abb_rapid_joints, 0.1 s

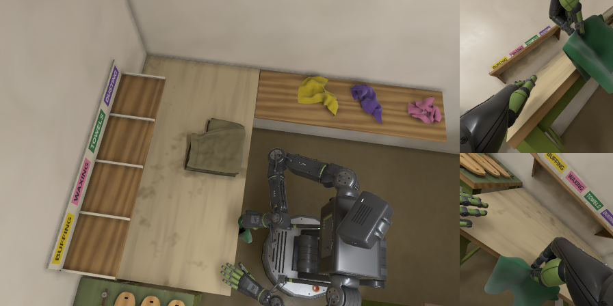R joints 63 23 -80 127 23 -106 87, 411 -26 888, 13 -1 -99, 99 1 13, 0, tips 11 36 125, 17 50 125, 6 45 63, -10 43 56, -22 42 51. L joints 30 71 -76 126 -38 -34 99, 415 194 803, 49 -22 -85, -77 36 -53, 28, tips 56 -104 75, 26 -141 101, 4 -153 102, -17 -145 97, -40 -123 85. Torso joints 383. Base. Camera 464 227 2457, 5 -36 -93, -99 -14 1
T_ROB_R: MoveAbsJ [62.9,23.4,-80.4,127.2,22.7,-105.9,86.5], vmax, fine, tool0;
T_ROB_R: g_MoveTo 0.0;
T_ROB_R: Set_thumb [10.7,36.0,125.2];
T_ROB_R: Set_index [16.8,50.3,125.2];
T_ROB_R: Set_middle [6.5,45.1,62.5];
T_ROB_R: Set_ring [-10.3,43.1,56.2];
T_ROB_R: Set_little [-21.8,41.6,51.1];
T_ROB_L: MoveAbsJ [30.2,70.9,-76.4,125.8,-38.3,-33.9,99.3], vmax, fine, tool0;
T_ROB_L: g_MoveTo 28.0;
T_ROB_L: Set_thumb [55.8,-103.8,74.6];
T_ROB_L: Set_index [26.3,-140.5,100.7];
T_ROB_L: Set_middle [4.0,-153.1,101.6];
T_ROB_L: Set_ring [-17.2,-145.3,97.2];
T_ROB_L: Set_little [-40.0,-122.7,85.3];
Set_torso [382.6];
Set_base [0.0,0.0,0.0];

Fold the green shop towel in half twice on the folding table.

T_ROB_R: MoveAbsJ [61.3,23.6,-78.6,121.7,27.0,-101.5,83.8], vmax, fine, tool0;
T_ROB_R: Set_thumb [16.1,55.7,118.5];
T_ROB_R: Set_index [19.3,33.8,118.4];
T_ROB_R: Set_middle [6.5,44.3,63.1];
T_ROB_R: Set_ring [-10.7,42.7,55.7];
T_ROB_R: Set_little [-21.4,41.5,51.0];
T_ROB_L: g_MoveTo 27.9;
T_ROB_L: Set_thumb [54.9,-104.0,74.4];
T_ROB_L: Set_index [27.1,-143.4,96.9];
